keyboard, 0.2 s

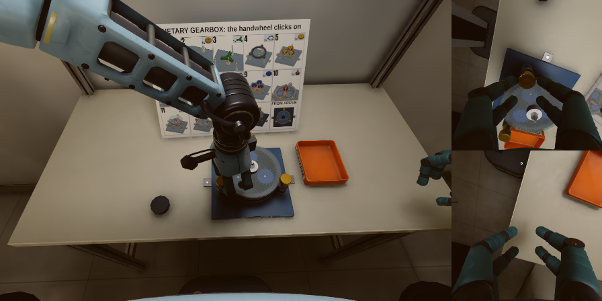R 424 399 185, 0 100 0, -37 0 93, 27, tips 19 -22 131, 19 22 131, -19 22 131, -19 -22 131. L 9 439 227, 0 100 0, -36 0 93, 30, tips 18 23 131, 19 -23 131, -19 -23 131, -19 24 131. Base. Head -1 56. Camera 536, 0 83 56, 100 0 0

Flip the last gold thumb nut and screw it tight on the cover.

L> d1 s1 e4 x9 thumb 0 -2 0 index 0 2 0 middle 0 2 0 ring 0 -2 0
